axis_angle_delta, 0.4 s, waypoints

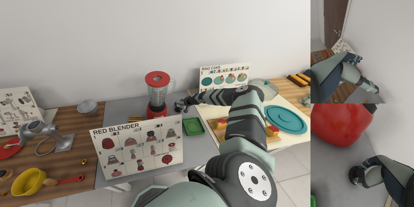R 517 -454 26, 0 0 -100, 97 23 0, 25, tips 13 21 104, 20 57 105, 5 58 105, -8 34 52. L 491 263 693, 55 -77 -33, -70 -64 32, 81, tips 13 10 103, 18 -89 104, 3 -89 105, -11 -90 102. Base. Head -28 49. Camera 122 -38 709, 58 -31 -75, -48 -88 0

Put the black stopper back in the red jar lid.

right position: 0.0 0.0 0.8; gripper: 1.0; thumb: 0.1 1.2 -0.3; index: 0.0 -0.6 -0.2; middle: 0.0 -0.6 -0.2; ring: 0.0 0.1 -0.4
left position: 0.0 0.0 0.0; rotation: -0.48 -0.88 -0.01 0.1
base: 0.0 0.0 0.0
head: 0.1 0.0
